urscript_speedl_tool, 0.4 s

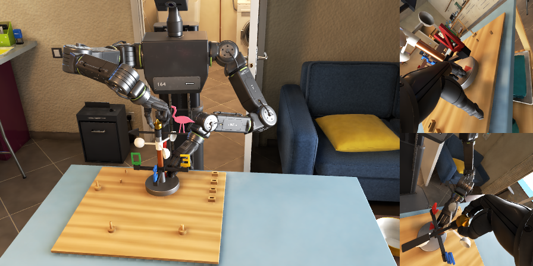R -148 537 1086, 0 100 0, 87 0 50, 23, tips 11 22 104, 20 58 105, 5 56 105, -8 34 49, -18 34 44. L -86 759 1150, -7 99 -15, 77 15 61, 81, tips 13 10 103, 18 -89 104, 4 -90 105, -11 -90 102, -24 -88 86. Base. Camera 797, -1 47 88, 100 2 0

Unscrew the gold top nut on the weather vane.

speedl(in_tool([0.002, -0.002, -0.001, 0.02, 0.01, 1.75]), a=5) # right
rq_move(163) # right
set_thumb([0.001, -0.009, 0.001]) # right
set_index([0.000, 0.010, 0.000]) # right
set_middle([0.000, 0.011, 0.001]) # right
set_ring([0.000, 0.000, 0.000]) # right
set_little([0.000, 0.000, 0.000]) # right
speedl(in_tool([0.001, -0.001, 0.000, 0.00, 0.00, 0.00]), a=5) # left
rq_move(25) # left
set_thumb([0.000, 0.000, 0.000]) # left
set_index([0.000, 0.000, 0.000]) # left
set_middle([0.000, 0.000, 0.000]) # left
set_ring([0.000, 0.000, 0.000]) # left
set_little([0.000, 0.000, 0.000]) # left
set_base([0.000, 0.000, 0.000])
